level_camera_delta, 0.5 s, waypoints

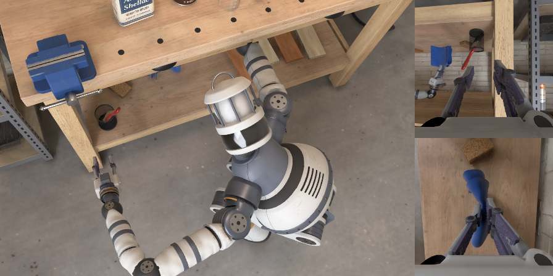R -68 1484 988, -34 94 -8, -37 -5 93, 8. L -265 1453 466, -27 43 86, -95 0 -30, 40. Camera 1664, 7 93 37, 100 -8 0

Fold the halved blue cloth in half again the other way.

R499499502500500500496
